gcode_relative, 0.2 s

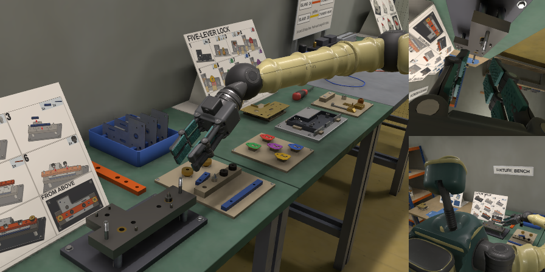R 662 4 151, 6 87 -50, -100 8 1, 36. Camera 186 718 594, 47 -77 -42, -84 -54 5

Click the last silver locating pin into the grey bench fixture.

G91 G1 X0.4 Y-20.0 Z-6.0 A-8.2 B0.6 C0.3 S35.5
